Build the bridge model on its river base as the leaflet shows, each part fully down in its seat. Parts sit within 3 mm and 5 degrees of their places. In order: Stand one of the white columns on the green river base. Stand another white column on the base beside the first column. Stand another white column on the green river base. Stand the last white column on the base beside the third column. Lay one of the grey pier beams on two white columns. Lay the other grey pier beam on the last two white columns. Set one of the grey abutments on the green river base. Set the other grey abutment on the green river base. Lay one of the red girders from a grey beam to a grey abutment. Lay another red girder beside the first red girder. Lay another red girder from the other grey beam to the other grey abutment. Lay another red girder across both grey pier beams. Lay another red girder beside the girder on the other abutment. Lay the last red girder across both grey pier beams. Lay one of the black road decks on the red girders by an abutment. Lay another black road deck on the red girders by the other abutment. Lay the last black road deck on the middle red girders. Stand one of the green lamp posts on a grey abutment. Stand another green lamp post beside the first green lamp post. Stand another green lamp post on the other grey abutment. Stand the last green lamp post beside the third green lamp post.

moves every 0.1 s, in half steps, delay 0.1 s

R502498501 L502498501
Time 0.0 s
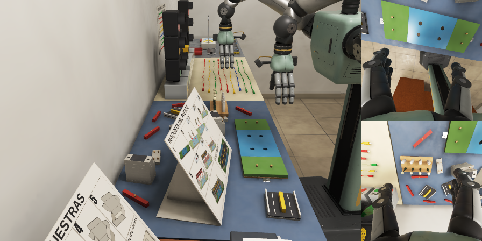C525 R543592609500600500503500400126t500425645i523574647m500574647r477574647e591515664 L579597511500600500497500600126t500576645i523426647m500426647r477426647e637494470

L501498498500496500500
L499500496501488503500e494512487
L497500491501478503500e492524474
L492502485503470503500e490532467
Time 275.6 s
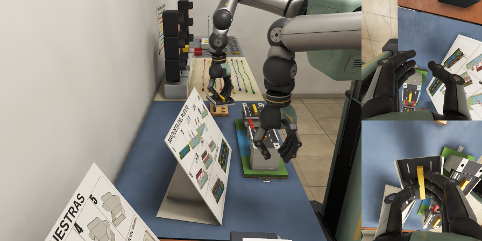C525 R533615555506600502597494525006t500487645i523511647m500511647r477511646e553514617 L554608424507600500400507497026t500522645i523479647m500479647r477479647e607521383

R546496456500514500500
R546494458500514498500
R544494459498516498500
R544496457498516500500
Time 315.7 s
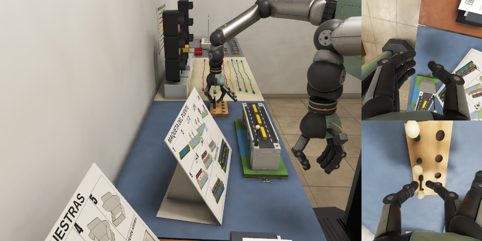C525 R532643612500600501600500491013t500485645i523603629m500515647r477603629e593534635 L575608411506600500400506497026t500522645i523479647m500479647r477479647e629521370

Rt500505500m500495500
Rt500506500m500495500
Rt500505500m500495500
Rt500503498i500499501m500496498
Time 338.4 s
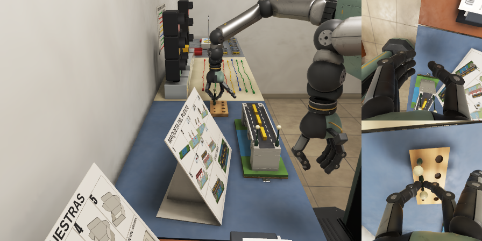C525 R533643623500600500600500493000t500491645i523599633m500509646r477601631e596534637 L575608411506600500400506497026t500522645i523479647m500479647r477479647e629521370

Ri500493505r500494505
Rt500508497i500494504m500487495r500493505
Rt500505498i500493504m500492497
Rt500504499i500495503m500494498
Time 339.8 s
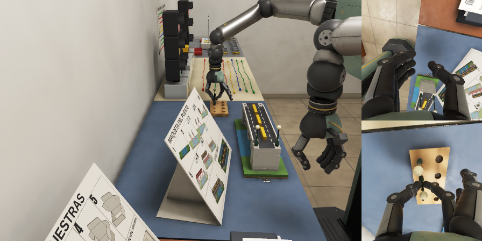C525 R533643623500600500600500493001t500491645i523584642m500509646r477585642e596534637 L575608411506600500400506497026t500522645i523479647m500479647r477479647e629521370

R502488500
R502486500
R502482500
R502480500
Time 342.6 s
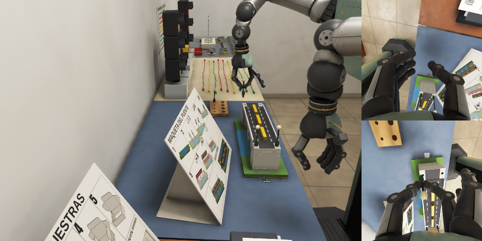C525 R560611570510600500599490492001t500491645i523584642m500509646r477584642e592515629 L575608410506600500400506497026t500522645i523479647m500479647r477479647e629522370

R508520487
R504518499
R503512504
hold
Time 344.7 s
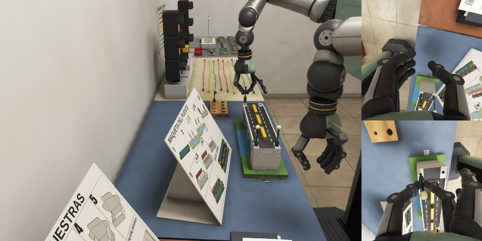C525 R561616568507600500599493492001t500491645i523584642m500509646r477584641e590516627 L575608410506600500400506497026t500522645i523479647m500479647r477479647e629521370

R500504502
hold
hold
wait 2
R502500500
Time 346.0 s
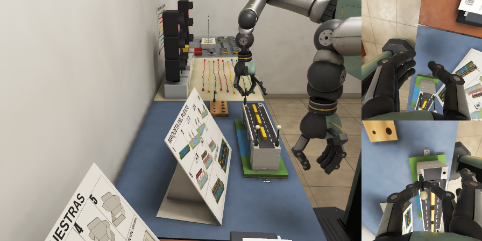C525 R561618568507600500599493492001t500491645i523584642m500509646r477584641e589517627 L575608410506600500400506497026t500522645i523479647m500479647r477479647e629521370

R502504502
R502506502
R502506502
R502504502
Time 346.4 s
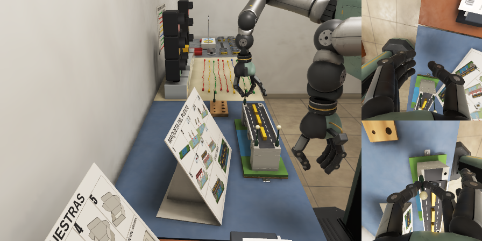C525 R561619568507600500599493492001t500491645i523584642m500509646r477584641e589518627 L575608410506600500400506497026t500522645i523479647m500479647r477479647e629521370

R502504502
R502504502
R502504502
R502504500
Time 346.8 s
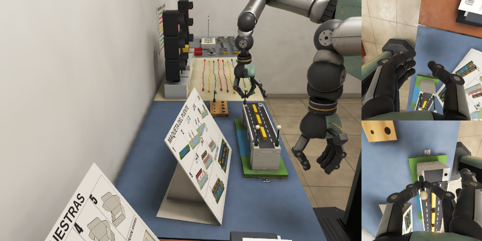C525 R561620568508600500599492492000t500491645i523584642m500509646r477584641e588519627 L575608410506600500400506497026t500522645i523479647m500479647r477479647e629521370

hold
hold
Rm500494498r500500501
hold
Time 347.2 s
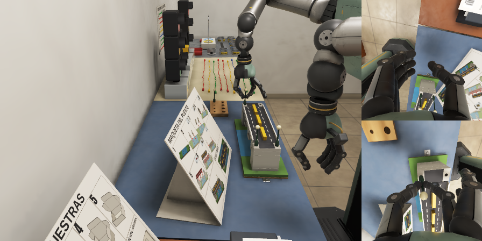C525 R561621568507600500599493492000t500491645i523584642m500509646r477584641e588519627 L575608410506600500400506497026t500522645i523479647m500479647r477479647e629521370

hold
Rt500502499m500497499r500499500
Rt500499500m500499500r500500499
Rm500501500
Rt500499500
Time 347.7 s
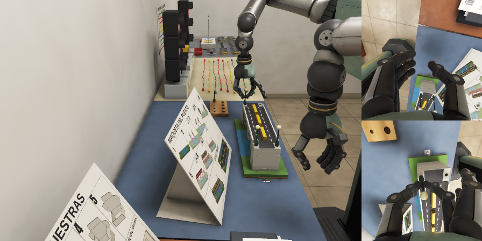C525 R561621568507600500599493492002t500490645i523584642m500510647r477584642e588519627 L575608410506600500400506497026t500522645i523479647m500479647r477479647e629521370

Rt500499500m500501500
R502500502t500498500m500501500
Rt500494500i500501499m500505500r500501500
Rt500491500i500510494m500508500r500508495
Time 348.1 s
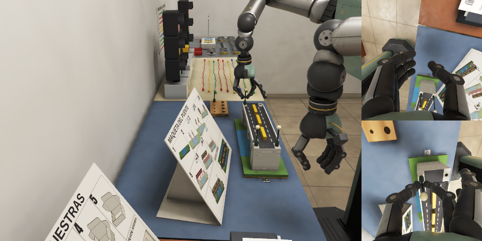C525 R561621568507600500599493492005t500489645i523584642m500511647r477585641e588519627 L575608410506600500400507497026t500522645i523479647m500479647r477479647e629521370

Rt500488500i500513491m500511500r500510494
Rt500490500i500513491r500511492
Ri500510492r500509494
Ri500507494r500507495
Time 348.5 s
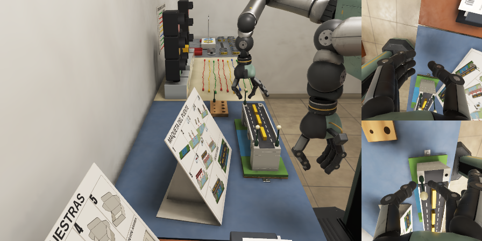C525 R561621568507600500599493492025t500478645i523596634m500521647r477595635e588519627 L575608410506600500400506497026t500522645i523479647m500479647r477479647e629521370

Ri500505496
Rr500504497
hold
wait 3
R502496502
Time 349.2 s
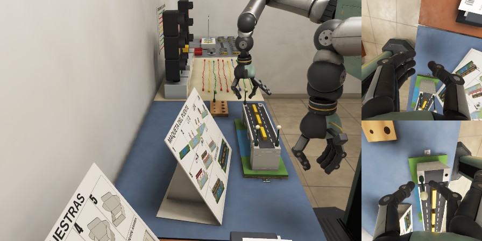C525 R561621568507600500599493492029t500476645i523603629m500523647r477603629e588519627 L575608410506600500400506497026t500522645i523479647m500479647r477479647e629521370

R502488502
R502476500
R502468500
R502460500
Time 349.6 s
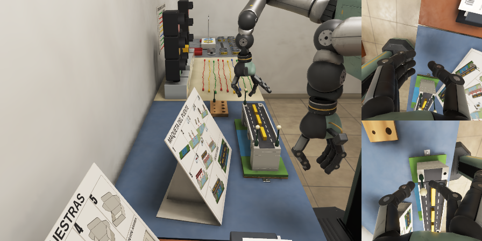C525 R561617568507600500599493492029t500476645i523602629m500523647r477603629e589517628 L575608410506600500400506497026t500522645i523479647m500479647r477479647e629521370

R500454500
R500458510
R499472522500500502500
R496482537501500504500e527482518
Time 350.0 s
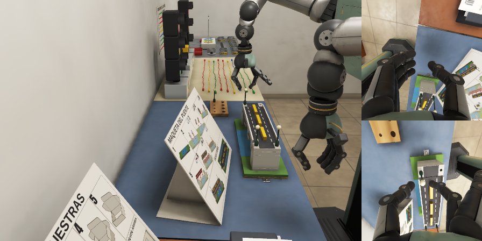C525 R560609569507600500599493492029t500476645i523602629m500523647r477603629e591514629 L575608410506600500400506497026t500522645i523479647m500479647r477479647e629521370

R492484554501500506500e536476523
R486490563501500506500e537490527
R480502566e528506526
R474512569e521514521
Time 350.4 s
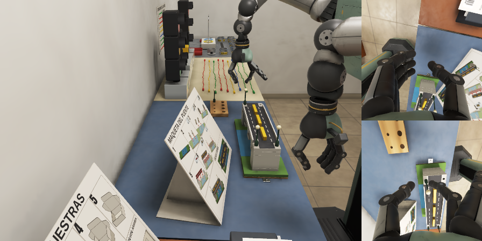C525 R558607581503600500600497492029t500476645i523602629m500523647r477603629e599511634 L575608410506600500400506497026t500522645i523479647m500479647r477479647e629522370

R472512569500500502500
R474512569
R476512566
R476512566500500502500
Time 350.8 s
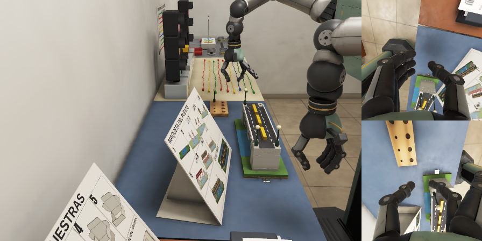C525 R551610596503600500600497492029t500476645i523602629m500523647r477603629e604515639 L575608411506600500400506497026t500522645i523479647m500479647r477479647e629522370

R474512565501500504500
R474514567
R474514567
R474516567502500502500
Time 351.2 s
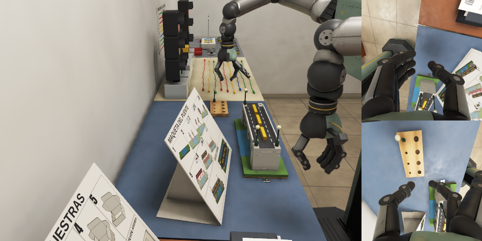C525 R545613611502600500600498492029t500476645i523602629m500523647r477603629e607518642 L575608411506600500400506497026t500522645i523479647m500479647r477479647e629522370

R473520563
R473524561
R473528561500500502500
R476532556
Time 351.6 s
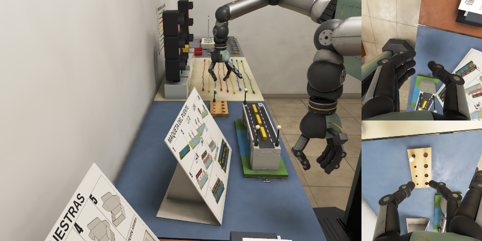C525 R538619627501600500600499492029t500476645i523602629m500523647r477603629e605521642 L575608411506600500400506497026t500522645i523479647m500479647r477479647e629522370

R477536550e481528495
R484544537e481536495
R495560519e483536495
R499562504e487538496
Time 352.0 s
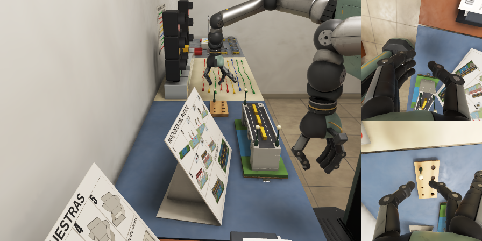C525 R534628635501600500600499492029t500476645i523602629m500523647r477603629e602526641 L575608411506600500400506497026t500522645i523479647m500479647r477479647e629521370

R502554502e489536496
R504542499
R502528500
R502518500
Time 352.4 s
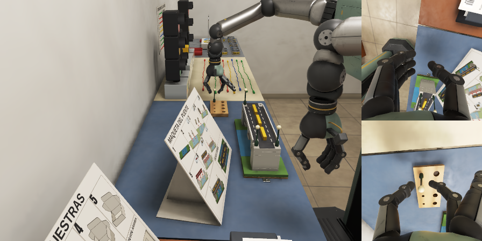C525 R534639635501600500600499492029t500476645i523602629m500523647r477603629e600533640 L575608411506600500400506497026t500522645i523479647m500479647r477479647e629522370

hold
hold
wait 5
R502498498
hold
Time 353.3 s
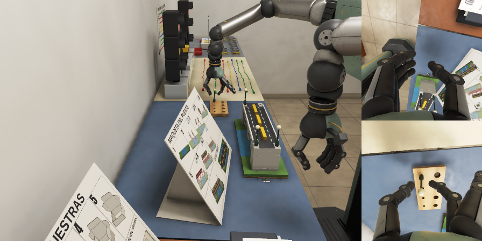C525 R534641635501600500600499492029t500476645i523602629m500523647r477603629e600534640 L575608411506600500400506497026t500522645i523479647m500479647r477479647e629522370

hold
hold
R502500498
R502504498
R502506498
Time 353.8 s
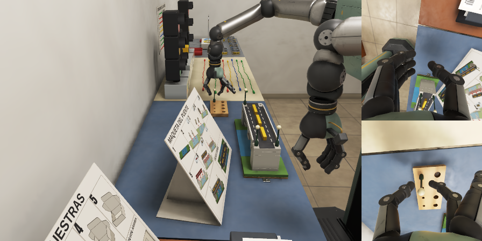C525 R534641634501600500600499492029t500476645i523602629m500523647r477603629e600534640 L575608411506600500400506497026t500522645i523479647m500479647r477479647e629522370

R502508498
R502506500
R502502500
R502500500
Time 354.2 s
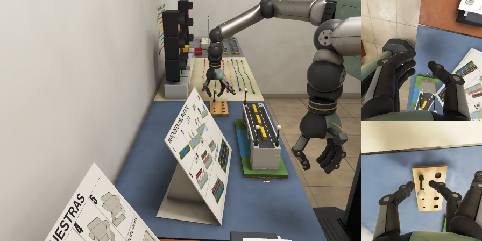C525 R534643634501600500600499492029t500476645i523602629m500523647r477603629e599535640 L575608411506600500400506497026t500522645i523479647m500479647r477479647e629522370

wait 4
Rt500504500m500496500
Rt500506500m500494500
hold
Rt500506500m500494500
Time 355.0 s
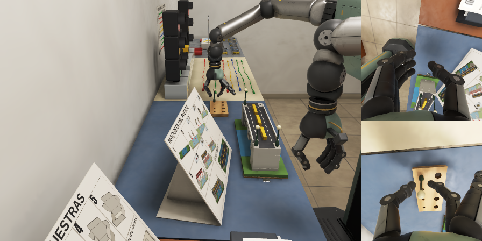C525 R534643634501600500600499492022t500479645i523602629m500519647r477603629e599535640 L575608411506600500400506497026t500522645i523479647m500479647r477479647e629522370

Rt500506500m500494500
Rt500506500m500494500
Rt500506500m500494500
Rt500506500m500494500
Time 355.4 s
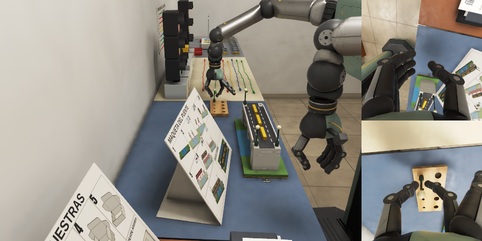C525 R534643634501600500600499492010t500485645i523602629m500513647r477603629e599535640 L575608411506600500400506497026t500522645i523479647m500479647r477479647e629522370

Rt500506500m500494500
Rt500506500m500494500
Rt500502499m500496498
Rt500506497i500497503m500490495r500498502
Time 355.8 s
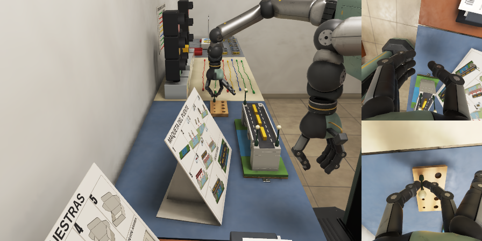C525 R534643634501600500600499492002t500490646i523602629m500509648r477603629e599535640 L575608411506600500400506497026t500522645i523479647m500479647r477479647e629522370

Rt500509495i500494505m500484491r500495505
Rt500511494m500483491r500492506
Rt500511495i500494505m500483492r500493506
Rt500509496i500494505m500486494r500494505
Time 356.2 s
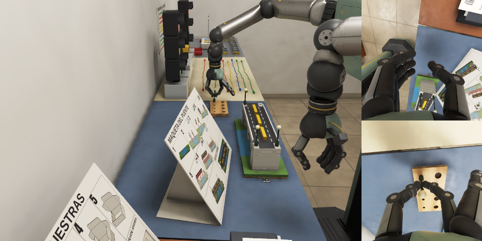C525 R534643634501600500600499492000t500490645i523597634m500508646r477596634e599535640 L575608411506600500400506497026t500522645i523479647m500479647r477479647e629522370

Rt500506498i500494505m500490496r500493505
Rt500505498i500494504m500492497r500495503
Ri500498502r500498501
Rr500498501
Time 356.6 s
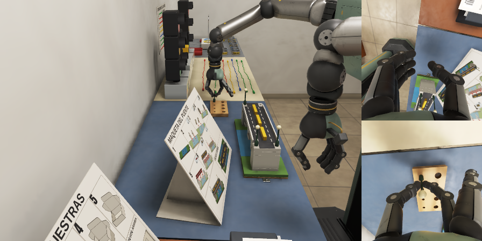C525 R534643634501600500600499492000t500490645i523590639m500508647r477589639e599535640 L575608411506600500400506497026t500522645i523479647m500479647r477479647e629522370

Ri500499501r500496502
hold
Ri500499500
R502496500i500502499r500497501
R502492500
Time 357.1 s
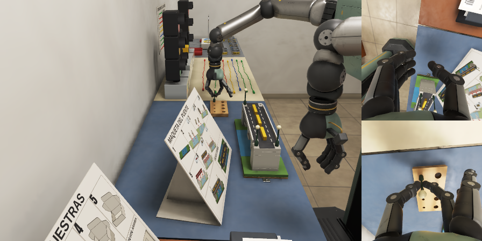C525 R534643634501600500600499492000t500490645i523590639m500508647r477586641e599535640 L575608411506600500400506497026t500522645i523479647m500479647r477479647e629522370

R502488500
R502486500
R502484500
R502482500
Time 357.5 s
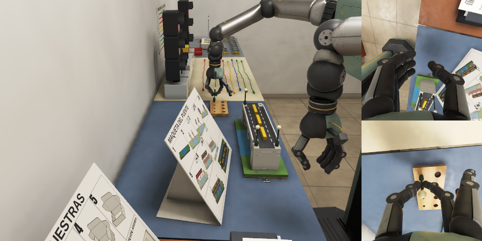C525 R534641634500600500600500492000t500490645i523590639m500508647r477584642e600535640 L575608411506600500400506497026t500522645i523479647m500479647r477479647e629522370

R504478499
R504474499
R502470500
R502466500
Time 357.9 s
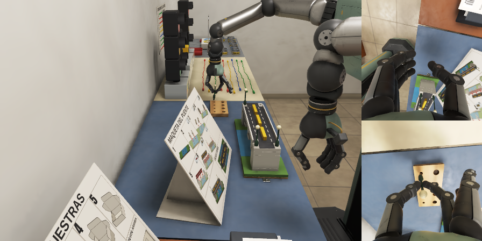C525 R534637634500600500600500492000t500490645i523590639m500508647r477584642e601533641 L575608411506600500400506497026t500522645i523479647m500479647r477479647e629522370

R502454500
R504438499
R511436490500502500500
R523448476500508498500
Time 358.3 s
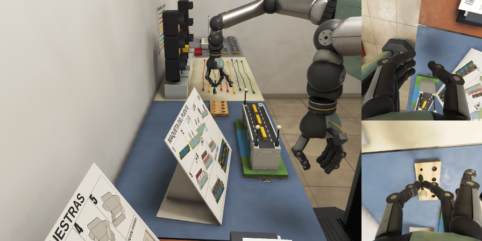C525 R534625634500600500600500492000t500490645i523590639m500508647r477584642e604528642 L575608411507600500400507497026t500522645i523479647m500479647r477479647e629522370

R535464462499512496500m500489495r500500501
R543476453499516496500m500490496e515490508
R547482448499518496500e515492508
R548484446497518494500e513494506
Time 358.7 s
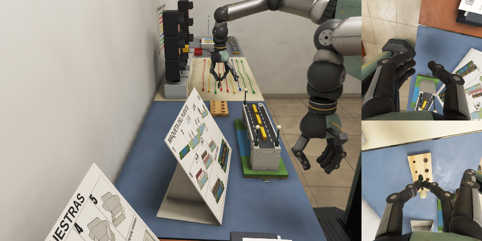C525 R541618627502600500599498484000t500490645i523590639m500508647r477584642e608527644 L575608411507600500400507497026t500522645i523479647m500479647r477479647e629522370

R548486444497516494500t500507497i500501499m500489495r500498501e511488504
R548484444499516494500t500508497i500499500m500487494e506486501
R548482444499518496500t500509496m500485493r500498501e506490501
R550484444497518496500t500510496m500484493r500497501e509492503
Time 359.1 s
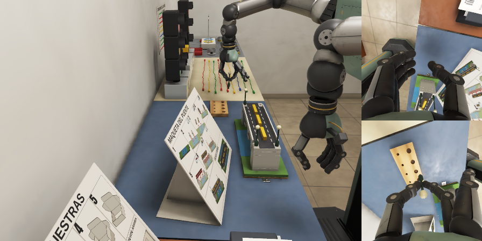C525 R551615614505600499595495471000t500490645i523588640m500508647r477583643e611524646 L575608411506600500400506497026t500522645i523479647m500479647r477479647e629522370

R548482444497518494500t500511495i500503498m500483491e504484499
R548484444497518494500r500497501e499484496
R544488443497514496500r500498501e495490497
R539492437498510498500m500483492r500498501e489492492
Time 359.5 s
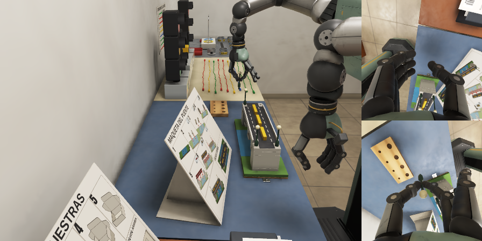C525 R562611602508600497590492458000t500491645i523585642m500507647r477580644e613522646 L575608411507600500400507497026t500522645i523479647m500479647r477479647e629522370

R536494434500508498500t500509496i500503498m500486493
R532496434500508498500t500510496m500484493
R530496433498508500500t500509496m500486493
R530498433498508500500t500508496m500487494
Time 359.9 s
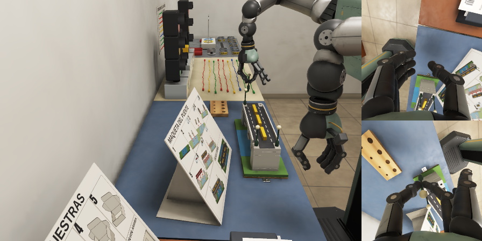C525 R570610588508600496587491451000t500491645i523586642m500507647r477578645e610520644 L575608411506600500400506497026t500522645i523479647m500479647r477479647e629522370

R530498433500508500500t500509496m500485493
R530498433500508498500t500510495m500484492e459482468
R527504441498508498500m500483492e463486469
R520512456498506500500
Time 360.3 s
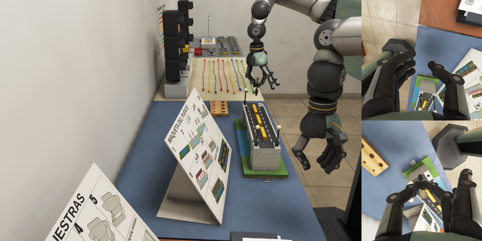C525 R576610573508600496584491446000t500491645i523586642m500508647r477578645e602517638 L575608411506600500400506497026t500522645i523479647m500479647r477479647e629522370

R512520476t500508496m500485493
R505522493t500505498m500490496
R502516502t500504499i500504497m500492497r500502499
Ri500505497r500504498
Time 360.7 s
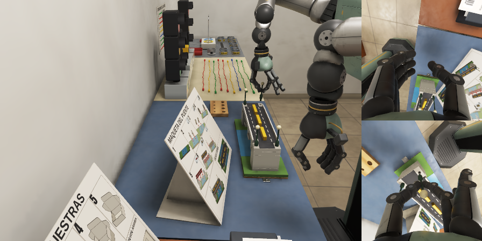C525 R579614566508600495582491444000t500491645i523586642m500508647r477578645e597517634 L575608410507600500400507497026t500522645i523479647m500479647r477479647e629522370

Rt500505498r500505498
Ri500506496r500504498
hold
hold
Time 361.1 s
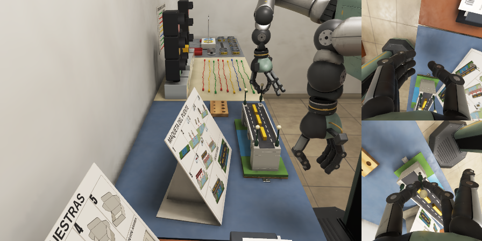C525 R579615566508600495582490444000t500490645i523589640m500508647r477583643e597518635 L575608410506600500400506497026t500522645i523479647m500479647r477479647e629522370

hold
hold
R502500502
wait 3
R500502500
R500506500498500498500
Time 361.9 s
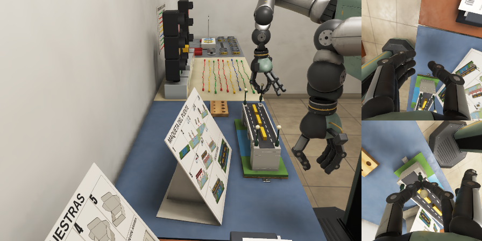C525 R579615567508600495582490444000t500490645i523591639m500508647r477583643e597518635 L575608410506600500400506497026t500522645i523479647m500479647r477479647e629522370

R502508500
R502508502
R502506502
hold
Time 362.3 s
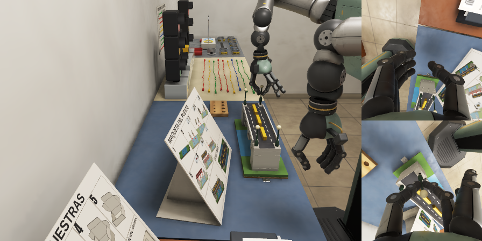C525 R579617566509599494582489444000t500490645i523591639m500508647r477583643e596519635 L575608410506600500400506497026t500522645i523479647m500479647r477479647e629522370

hold
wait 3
R504500499500500498500
hold
hold
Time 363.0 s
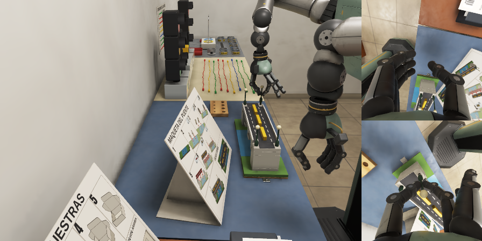C525 R579617566510599494582488444000t500490645i523591639m500508647r477583643e596520635 L575608410506600500400506497026t500522645i523479647m500479647r477479647e629522370

R502500502
R502504502
hold
R500504500
R500506500
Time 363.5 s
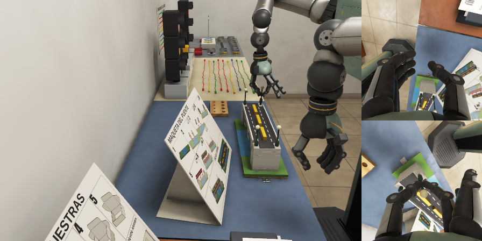C525 R579618566510599494582488444000t500490645i523591639m500508647r477583643e596520634 L575608410506600500400506497026t500522645i523479647m500479647r477479647e629522370

R502506500
R502504502
R502504502
R502504500
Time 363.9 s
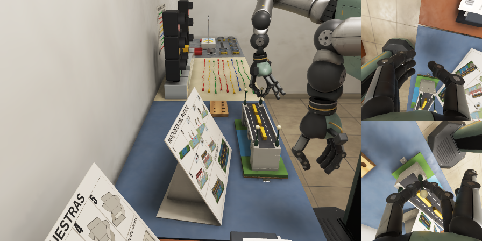C525 R579619566510599494582488444000t500490645i523591639m500508647r477583643e595521634 L575608410506600500400506497026t500522645i523479647m500479647r477479647e629522370

R502504500
R502504502
R502504502
hold
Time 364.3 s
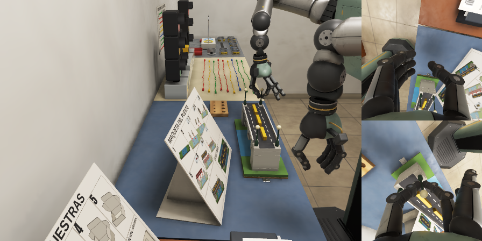C525 R579620566510599494582488444000t500490645i523591639m500508647r477583643e595521634 L575608410506600500400506497026t500522645i523479647m500479647r477479647e629522370

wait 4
Rt500502499m500495498
Rt500501500i500501500m500499500
Rt500499500m500501500
Rm500501500
Rt500499500i500501500m500501500
